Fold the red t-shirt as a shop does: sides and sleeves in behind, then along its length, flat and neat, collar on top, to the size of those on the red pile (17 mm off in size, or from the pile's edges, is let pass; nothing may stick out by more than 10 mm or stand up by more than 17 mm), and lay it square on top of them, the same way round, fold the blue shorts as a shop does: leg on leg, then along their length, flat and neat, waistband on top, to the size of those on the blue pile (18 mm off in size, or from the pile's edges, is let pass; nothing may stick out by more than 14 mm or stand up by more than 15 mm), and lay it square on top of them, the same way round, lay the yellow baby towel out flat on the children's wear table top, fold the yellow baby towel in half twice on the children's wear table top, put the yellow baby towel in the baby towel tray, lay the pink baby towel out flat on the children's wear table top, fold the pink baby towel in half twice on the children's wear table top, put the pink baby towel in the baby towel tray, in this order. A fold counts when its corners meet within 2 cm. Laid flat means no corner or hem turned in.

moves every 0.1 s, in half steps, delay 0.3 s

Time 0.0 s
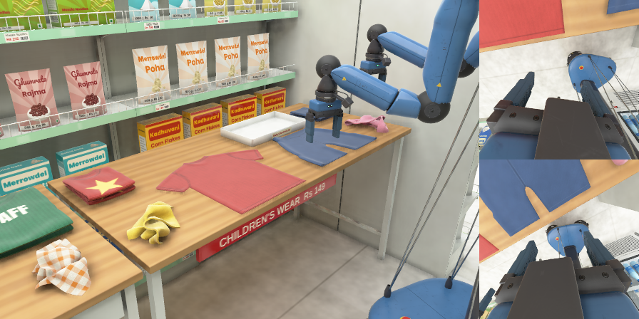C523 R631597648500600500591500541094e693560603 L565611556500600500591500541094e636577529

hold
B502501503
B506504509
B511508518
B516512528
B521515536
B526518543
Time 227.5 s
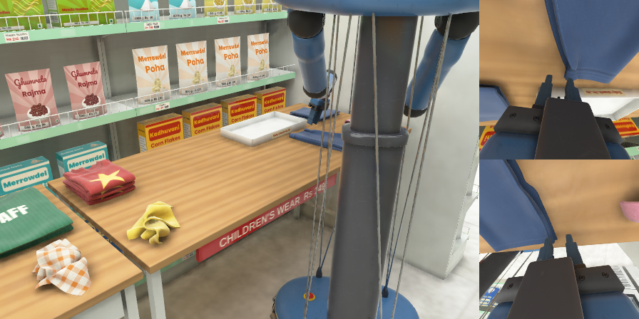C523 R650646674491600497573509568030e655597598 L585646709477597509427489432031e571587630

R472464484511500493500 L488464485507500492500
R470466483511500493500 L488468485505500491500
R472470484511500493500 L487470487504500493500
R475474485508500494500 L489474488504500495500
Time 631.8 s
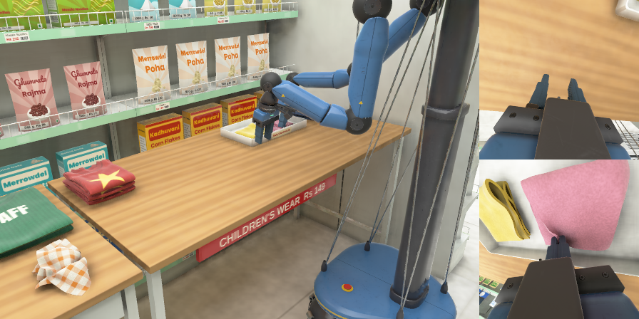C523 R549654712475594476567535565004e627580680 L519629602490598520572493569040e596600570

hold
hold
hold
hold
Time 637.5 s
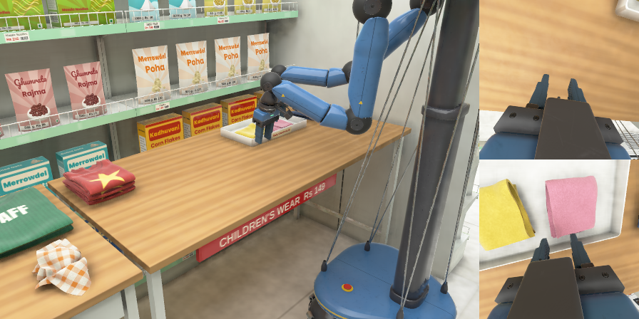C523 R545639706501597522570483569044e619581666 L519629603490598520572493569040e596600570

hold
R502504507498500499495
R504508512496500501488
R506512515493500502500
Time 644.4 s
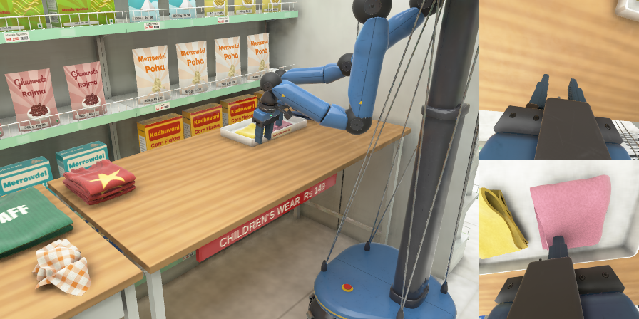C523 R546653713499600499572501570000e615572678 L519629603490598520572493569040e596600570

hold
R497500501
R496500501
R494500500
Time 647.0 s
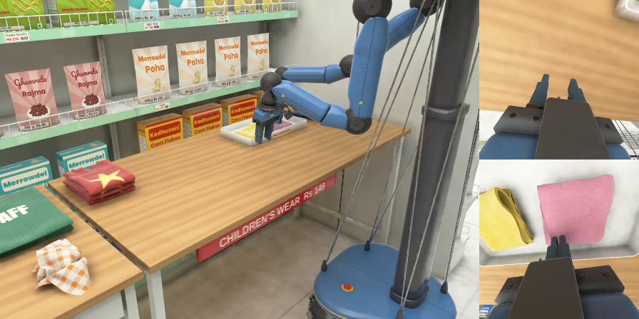C523 R544647711490599491571514569004e619576678 L519629603490598520572493569040e596600570

R498498493494500504500
hold
hold
hold
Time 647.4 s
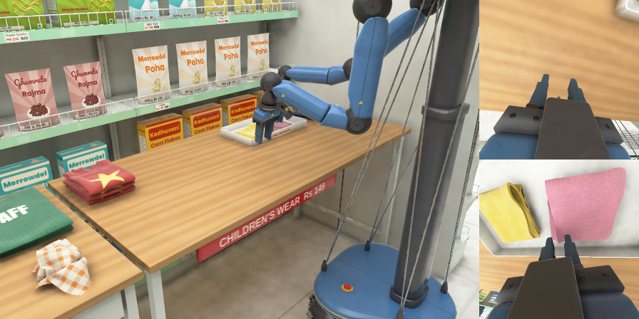C523 R544646709484597485570522568030e621578678 L519629603490598520572493569040e596600570

hold
hold
R501494498505502497504
R499486497509502497509
R500484494513500494500
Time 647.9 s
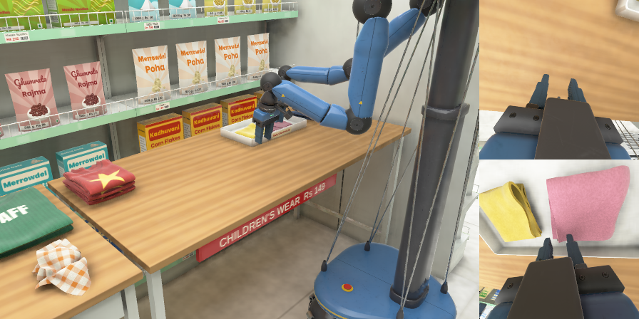C523 R543646709484597484570523568030e621577678 L519629603490598520572493569040e596600570

R503482492515500492515
R504482493517500493500
R507482492517500493510
R510482491520502492500
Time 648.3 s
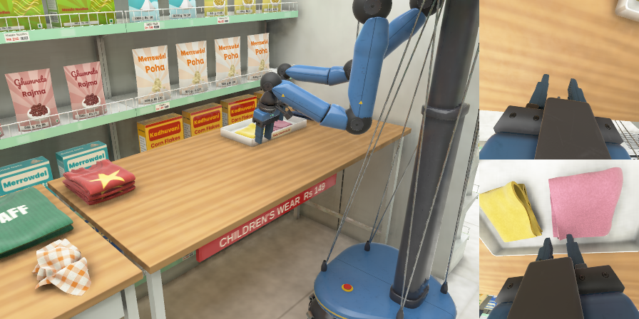C523 R543643708488599494571513569041e621579675 L519629603490598520572493569040e596600570

R510482489520500492505
R511486487517500493500
R510488489516500495504
R510490489515500494500
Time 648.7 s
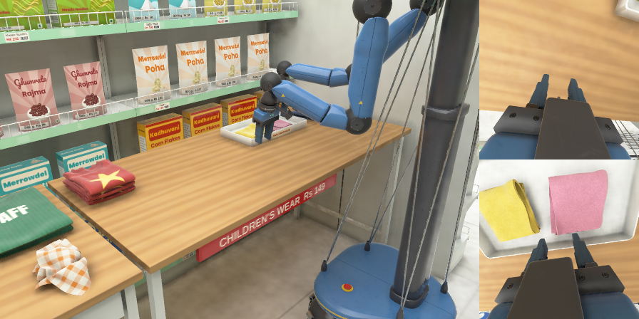C523 R545639706494599508572499570056e622582669 L519629603490598520572493569040e596600570

R510492491512500496500
hold
hold
hold
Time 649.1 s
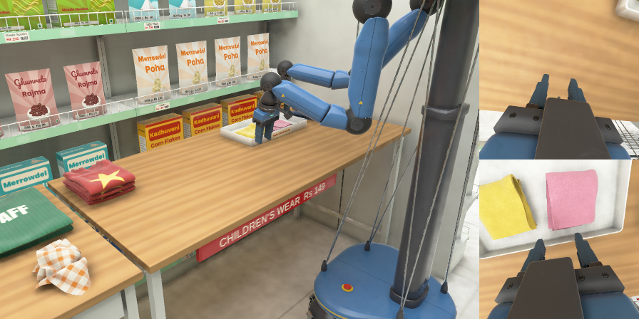C523 R548636703497598520571488569060e624584665 L519629603490598520572493569040e596600570

hold
R499502502498500499493
R499506504496500499482
R496510505494500500500
R496512507492500499469
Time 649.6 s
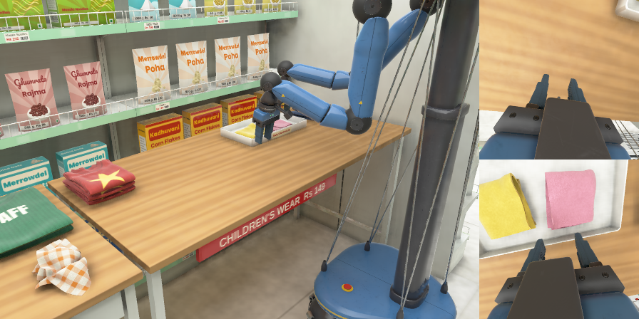C523 R548637704498598519571488569060e624584665 L519629603490598520572493569040e596600570

R495516509492500499500
R493518508492500499480
R494518506490500499500
R496518507489502501493
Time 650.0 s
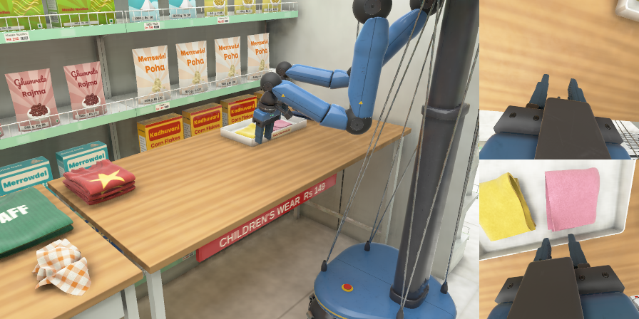C523 R546640705498599513571492570022e622582668 L519629603490598520572493569040e596600570

R496518507489502501500
R494518506492500499500
R496518505494500500500
R497514503493500502492
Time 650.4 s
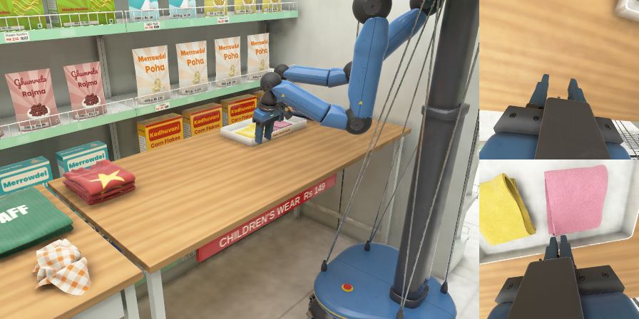C523 R545645707499600505572497569008e619579671 L519629603490598520572493569040e596600570

R497514501493500502500
R497512501494500500500
R497512501
R498514499
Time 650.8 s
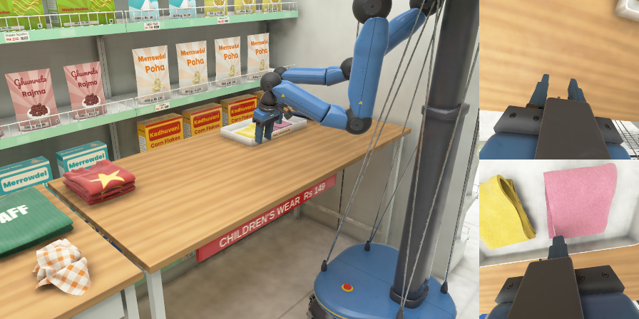C523 R544648708498600500572501569000e617576674 L519629603490598520572493569040e596600570

R497514497
R497512497
R497512497
R499510497
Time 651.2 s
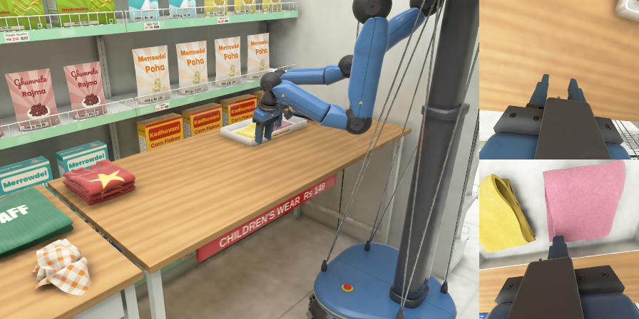C523 R544651707499600499572502569000e615574675 L519629603490598520572493569040e596600570

R499510497
R499508497
R500504500
R500502500
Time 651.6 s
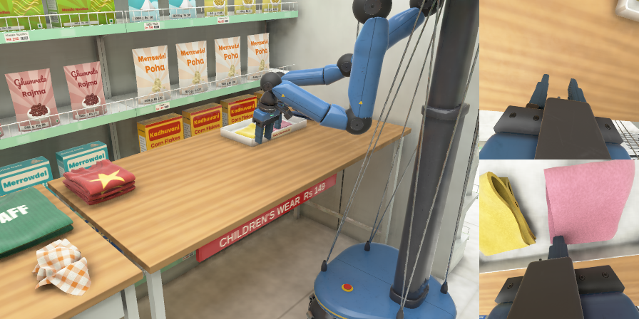C523 R543654707499600499572502569000e613572675 L519629603490598520572493569040e596600570

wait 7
R500498500
R500494500
R500490500
R500488500
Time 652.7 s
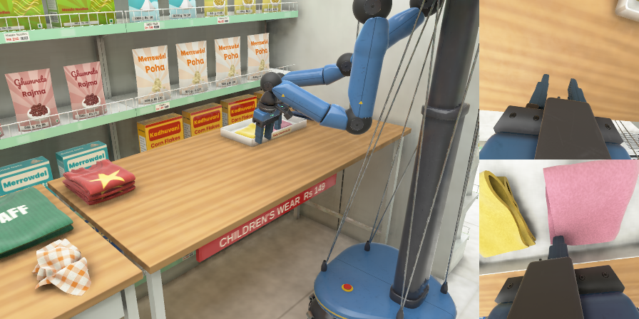C523 R543654707499600499572502569000e613572675 L519629603490598520572493569040e596600570

R503486499
R502484501
R500484500
R500482500500500500514
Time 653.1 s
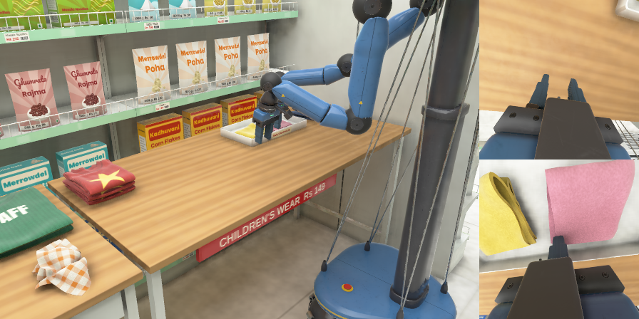C523 R543652707499600499572502569000e614573675 L519629603490598520572493569040e596600570

R501480498504500501509
R503478499506500500520
R505476497508500501500
R506474496510500501521
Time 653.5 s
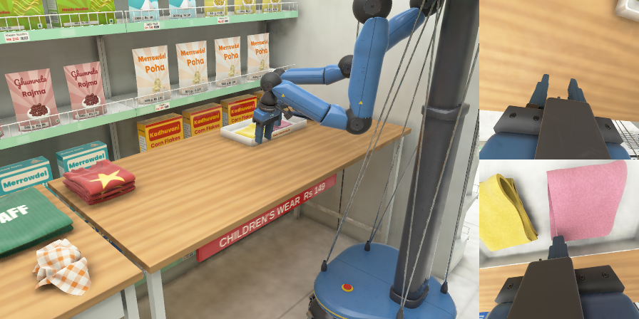C523 R543648707498600500572501569002e616575674 L519629603490598520572493569040e596600570

R508472494513500500500
R510472495513498500538
R511476491513498500500
R511480491513500500519
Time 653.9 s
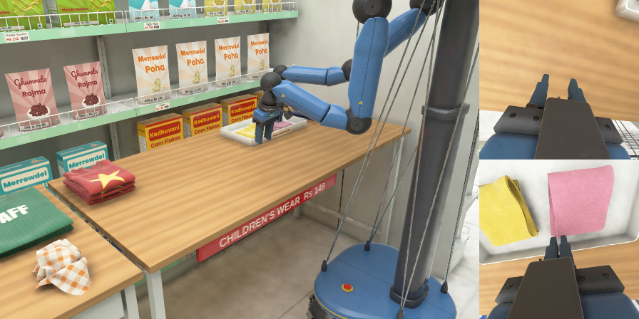C523 R544643706498600506572497569019e619579670 L519629603490598520572493569040e596600570

R511484491513500500500
R510488491509500499500
R506492494504500499500
hold
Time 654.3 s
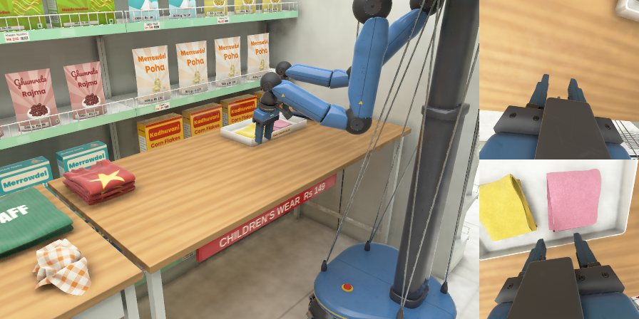C523 R547637705497599516571491569060e623583666 L519629603490598520572493569040e596600570

hold
hold
R513494500499500502503 L500500500500500500503
R526488498499500504508 L501500498500500500509
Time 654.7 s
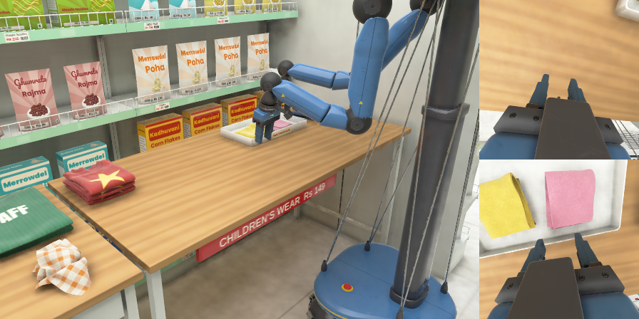C523 R548636703497598520571488569060e624584665 L519629603490598520572493569040e596600570

R533486496500498506500
R539484496500498506509 L502498501500500500515
R544482494497500508500
R549482493497500508507 L500498500500500500508
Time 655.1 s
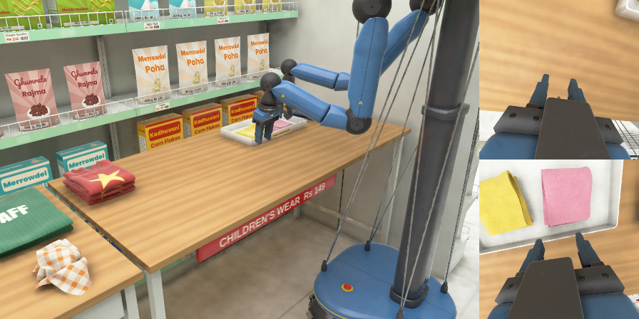C523 R552634703494598519571490570068e630588664 L518629602490598520572493569044e596600570

R553486494499500508500
R557488494499500510503 L500500500500500500507
R559488493497500509500
R559490493497500508504 L500500500500500500508
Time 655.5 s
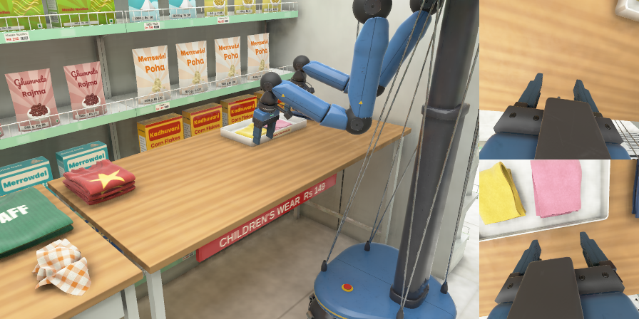C523 R563630702488598518571496570080e641594661 L519629603490598520572493569063e596600570

R559494493498500506500
R559494493498500506500 L500498500500500500506
R558494492498500506500
R555496493498500506507 L501500498500500500506
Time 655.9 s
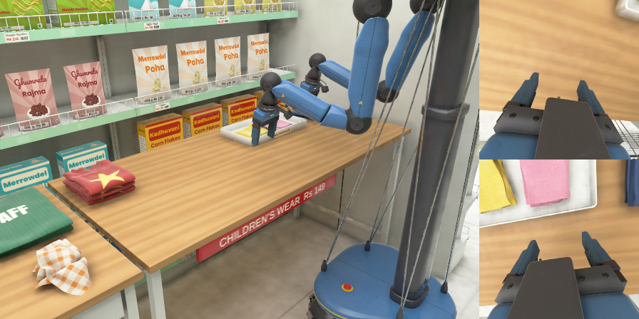C523 R577628700481597516571502570087e655598656 L519629603490598520572493569078e596600571

R551496492497500503500
R545498492497500503500 L500500500500500500504
R538500494499500504500
R532500494499500504500
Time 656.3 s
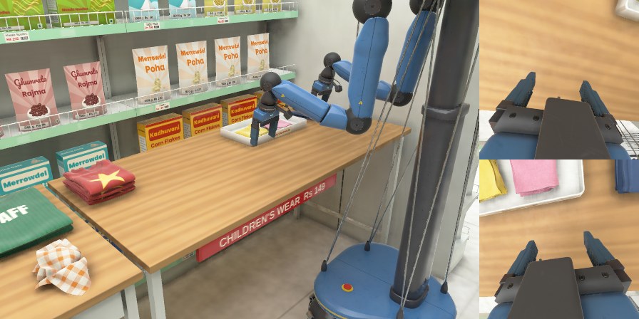C523 R589627698477596515571506570094e666600651 L519629602491598520572493569090e596600570

R520500498
R506500500
hold
hold
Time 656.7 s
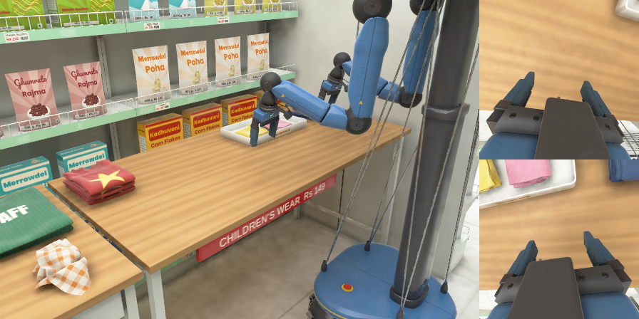C523 R596627697474596514571509570094e672600648 L519629602491598520572493569094e596600570

hold
hold
hold
hold
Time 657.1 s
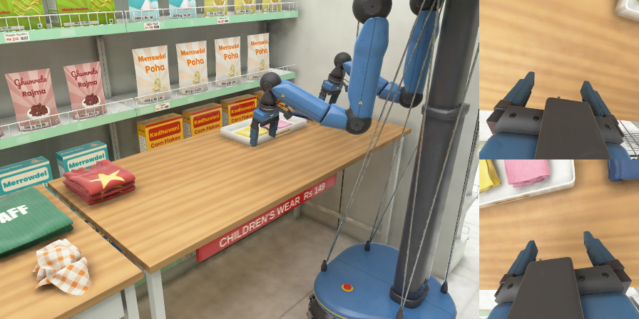C523 R596627697475596514571509570094e672600648 L518629603491598520572493569094e596600571

hold
hold
hold
hold
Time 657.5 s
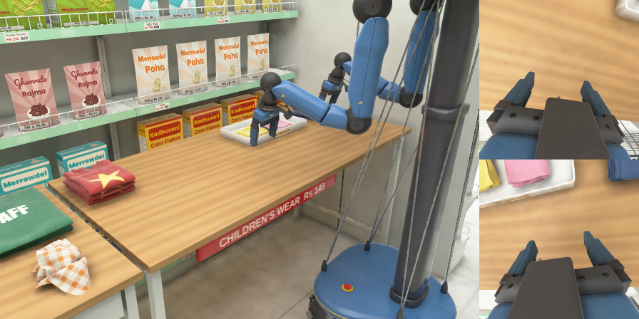C523 R596627697475596514571509570094e672600648 L518629602491598520572493569094e596600570

hold
hold
hold
hold
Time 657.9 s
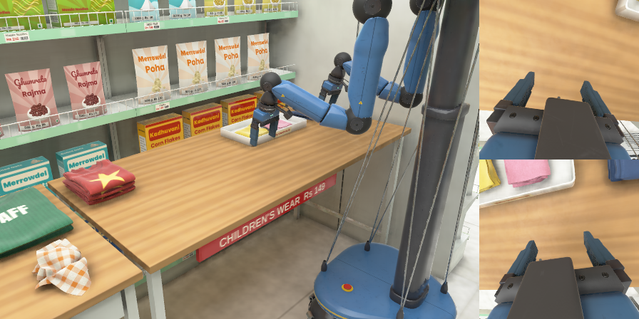C523 R596627697475596514571509570094e672600648 L518629602491598520572493569094e596600570

done
